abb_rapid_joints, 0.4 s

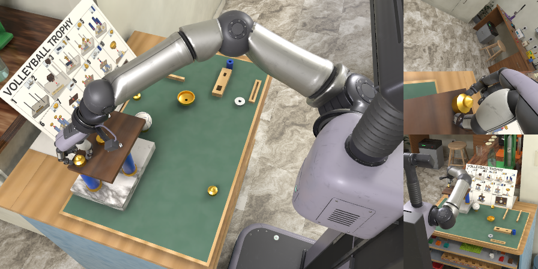R joints 114 7 56 67 -66 -38 18, 616 91 177, 0 0 -100, 81 58 0, 17, tips 10 20 104, 14 61 105, 6 38 58, -9 35 52. Torso joints 742. Base. Camera 207 372 866, 19 -53 -83, -94 -33 -1
MoveAbsJ [114.1,7.2,56.2,66.6,-65.8,-38.5,18.0], vmax, fine, tool0;
g_MoveTo 16.9;
Set_thumb [9.8,19.7,104.2];
Set_index [14.1,60.6,104.9];
Set_middle [5.8,37.9,57.5];
Set_ring [-8.6,34.8,52.4];
Set_torso [742.3];
Set_base [0.0,0.0,0.0];

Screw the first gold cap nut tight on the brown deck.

g_MoveTo 2.2;
Set_thumb [0.3,30.6,104.4];
Set_index [25.5,49.4,104.1];
Set_middle [5.8,37.9,56.9];
Set_ring [-8.6,34.8,52.5];
Set_base [0.0,0.1,0.0];
